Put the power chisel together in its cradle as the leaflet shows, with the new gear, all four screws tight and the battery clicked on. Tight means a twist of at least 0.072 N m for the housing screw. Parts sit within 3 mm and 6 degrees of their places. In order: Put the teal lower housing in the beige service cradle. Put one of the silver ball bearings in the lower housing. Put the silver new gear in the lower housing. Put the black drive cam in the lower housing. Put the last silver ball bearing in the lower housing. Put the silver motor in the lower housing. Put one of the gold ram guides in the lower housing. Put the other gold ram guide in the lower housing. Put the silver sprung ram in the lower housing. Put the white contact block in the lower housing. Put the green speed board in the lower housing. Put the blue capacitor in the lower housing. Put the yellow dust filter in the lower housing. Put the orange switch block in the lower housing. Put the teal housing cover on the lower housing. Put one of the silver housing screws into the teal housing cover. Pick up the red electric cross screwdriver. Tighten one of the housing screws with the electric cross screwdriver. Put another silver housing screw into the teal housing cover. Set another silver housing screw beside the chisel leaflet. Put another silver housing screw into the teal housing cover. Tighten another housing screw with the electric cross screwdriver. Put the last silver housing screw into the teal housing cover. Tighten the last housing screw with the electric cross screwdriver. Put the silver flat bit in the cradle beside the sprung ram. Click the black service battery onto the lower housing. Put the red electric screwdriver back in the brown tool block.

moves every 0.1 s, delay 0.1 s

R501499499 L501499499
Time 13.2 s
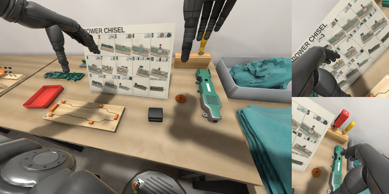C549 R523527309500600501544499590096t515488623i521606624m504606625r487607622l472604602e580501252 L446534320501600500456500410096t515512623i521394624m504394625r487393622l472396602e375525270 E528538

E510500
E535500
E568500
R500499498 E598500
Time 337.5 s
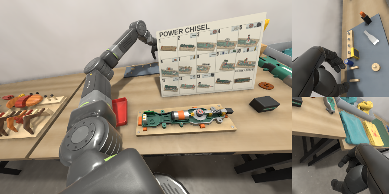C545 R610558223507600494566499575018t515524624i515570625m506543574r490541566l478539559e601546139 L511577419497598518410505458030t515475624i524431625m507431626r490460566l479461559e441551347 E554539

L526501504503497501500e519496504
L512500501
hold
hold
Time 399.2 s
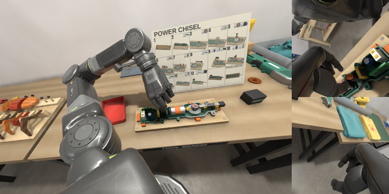C545 R610558223507600494566499575018t515524624i515570625m506543574r490541566l478539559e601546139 L503570308533594499494503600014t515473624i516433626m506455576r490460566l479461560e418551337 E554539

L500495499
hold
Lm500500499
hold
hold
L500500499
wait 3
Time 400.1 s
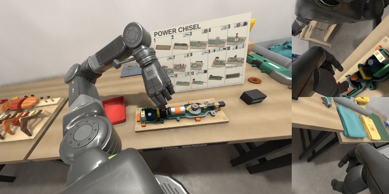C545 R610558223507600494566499575018t515524624i515570625m506543574r490541566l478539559e601546139 L503569308533594499494503600014t515473624i516433626m506456575r490460566l479461560e419551337 E554539

B500500502
B500498508
B500495517
B499493526
B499491535
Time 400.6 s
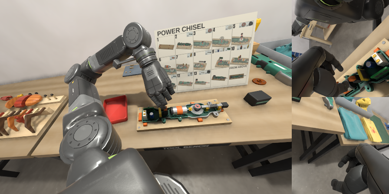C545 R610558223507600494566499575018t515524624i515570625m506543574r490541566l478539559e600546138 L503569308533594499494503600014t515473624i516433626m506456575r490460566l479461560e420551339 E554539

B499488544
B499485552
B498484560
B499482566
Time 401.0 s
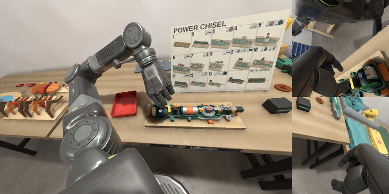C545 R610558223507600494566499575018t515524624i515570625m506543574r490541566l478539559e601546139 L503569308533594499494503600014t515473624i516433626m506456575r490460566l479461560e419551337 E554539

B499481571
B499479577
B499479579
B499478582
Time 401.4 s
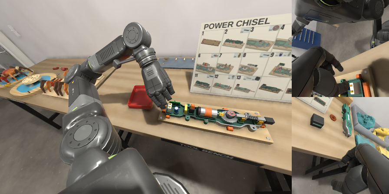C545 R610558223507600494566499575018t515524624i515570625m506543574r490541566l478539559e598546137 L503569308533594499494503600014t515473624i516433626m506456575r490460566l479461560e422551340 E554539

B499478583
B499478582
B498478582
B498478580
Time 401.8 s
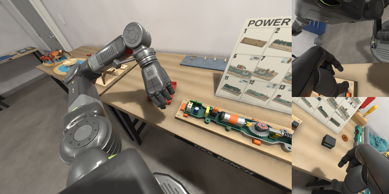C545 R610558223507600494566499575018t515524624i515570625m506543574r490541566l478539559e601546139 L503569308533594499494503600014t515473624i516433626m506456575r490460566l479461560e419551337 E554539

B499479576
B499481571
B499483566
B499484560
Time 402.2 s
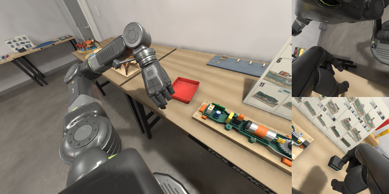C545 R610558223507600494566499575018t515524624i515570625m506543574r490541566l478539559e601546139 L503569308533594499494503600014t515473624i516433626m506456575r490460566l479461560e419551338 E554539

B499486552
L500499500 B499488545
B499490536
B499493527
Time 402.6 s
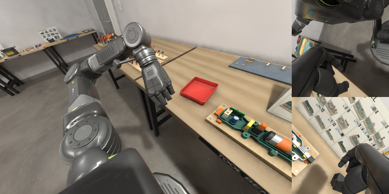C545 R610558223507600494566499575018t515524624i515570625m506543574r490541566l478539559e600546139 L503569308533594499494503600014t515473624i516433626m506456575r490460566l479461560e420551339 E554539

B499495518
B500498509
hold
hold
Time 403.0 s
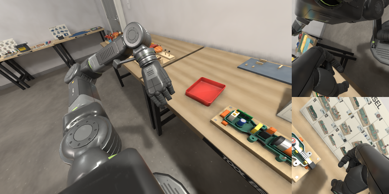C545 R610558223507600494566499575018t515524624i515570625m506543574r490541566l478539559e601546139 L503569308533594499494503600014t515473624i516433626m506456575r490460566l479461560e419551338 E554539

hold
hold
hold
E490498
E470496
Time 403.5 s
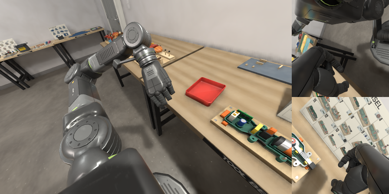C545 R610558224507600495565499576018t515524624i515570625m506543574r490541566l478539559e601546140 L503569308533594499493503600014t515473624i516433626m506456575r490460566l479461560e418551337 E554539

E441492
E410488
E382484
E359481
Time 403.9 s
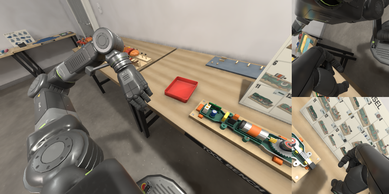C546 R605558258509600497538499592018t515524624i515570625m506543574r490541566l478539559e624546176 L477569304532594510462503593014t515473624i516433626m506456575r490460566l479461560e388551305 E536536

E342479
E334477
E334477
E341478
